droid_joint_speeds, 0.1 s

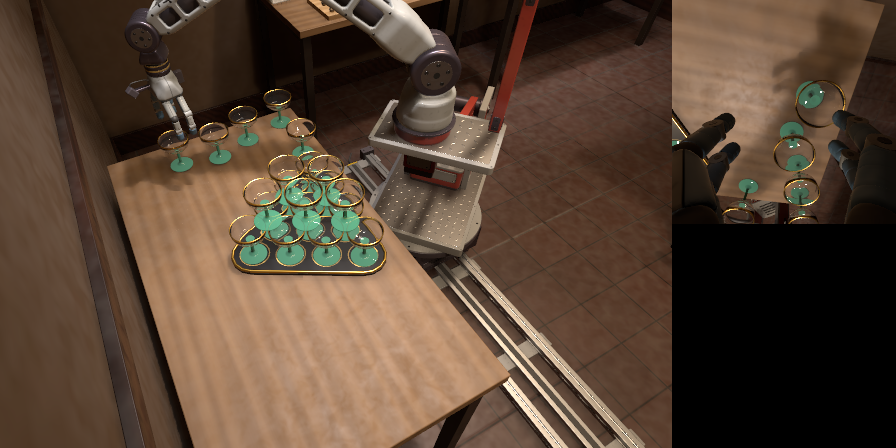R joints 63 45 74 0 61 55, 603 -600 189, 0 0 -100, -47 -88 0, 104, tips 18 -60 147, 18 60 147, -18 59 147, -18 -60 147. Torso joints 380. Base. Camera 1377 217 927, -61 -28 -75, -39 92 -2

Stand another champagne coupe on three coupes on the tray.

[0.18, 0.39, -0.50, 0.00, 0.11, -0.18, 0.17, 0.000, 0.000, 0.000, 0.000, 0.000, 0.000, 0.000, 0.000, 0.000, 0.000, 0.000, 0.000, 0.000, 0.000, 0.000, 0.00]
